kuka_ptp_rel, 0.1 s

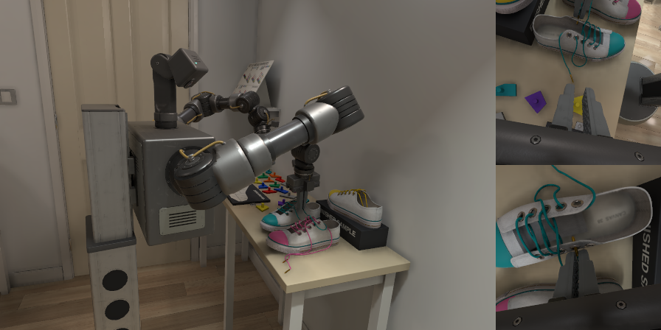R joints 117 9 -115 103 -58 15 -84, 517 -48 93, 10 11 -99, 99 -3 10, 4. L joints 114 44 -98 108 -58 32 75, 504 161 205, -2 -56 -83, -100 5 -2, 12. Torso joints 609. Base. Camera -154 -898 507, 45 86 -25, 89 -46 4

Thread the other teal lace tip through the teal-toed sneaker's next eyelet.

R: PTP_REL {A1 -1.02, A2 2.59, A3 0.65, A4 1.87, A5 2.34, A6 -2.26, A7 -0.67}
R: GRIP(5.7)
L: PTP_REL {A1 -0.20, A2 -2.99, A3 -0.53, A4 0.50, A5 0.47, A6 -2.94, A7 2.54}
